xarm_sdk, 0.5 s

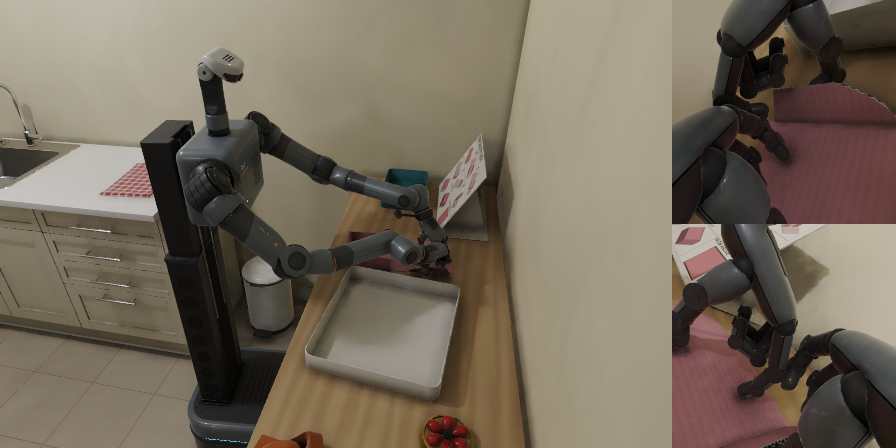R 718 34 885, 29 25 -92, 70 60 38, 29, tips 17 14 109, 26 74 108, 6 44 75, -13 40 66. L 699 116 866, 0 0 -100, -70 71 0, 42, tips 17 -7 120, 27 -86 121, 6 -44 75, -13 -40 67. Base. Camera 552 -1270 1851, -11 84 -53, 99 12 -3
right.set_servo_cartesian([717.7, 33.8, 885.1, 157.5, -0.2, 130.4])
right.set_gripper_position(254)
right.move_thumb(16.8, 13.9, 108.6)
right.move_index(26.5, 74.1, 108.0)
right.move_middle(5.6, 44.0, 75.0)
right.move_ring(-13.1, 40.0, 66.4)
left.set_servo_cartesian([699.4, 115.5, 865.7, 180.0, 0.0, -135.2])
left.set_gripper_position(369)
left.move_thumb(16.9, -6.6, 120.0)
left.move_index(27.2, -85.8, 121.4)
left.move_middle(5.6, -43.8, 74.7)
left.move_ring(-13.1, -39.9, 66.9)
base.move(0.0, 0.0, 0.0)

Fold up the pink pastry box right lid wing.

right.set_servo_cartesian([718.8, 67.3, 880.6, 161.9, -0.4, 131.0])
right.set_gripper_position(255)
right.move_thumb(18.2, 17.3, 107.0)
right.move_index(26.9, 81.8, 110.4)
right.move_middle(5.6, 43.3, 74.7)
right.move_ring(-13.3, 40.2, 66.1)
left.set_servo_cartesian([697.4, 115.7, 849.8, 180.0, -0.3, -135.0])
left.set_gripper_position(411)
left.move_thumb(19.9, -4.8, 120.9)
left.move_index(27.7, -90.9, 121.5)
left.move_middle(5.6, -43.8, 75.2)
left.move_ring(-13.1, -40.3, 66.8)
base.move(0.0, 0.0, -0.1)
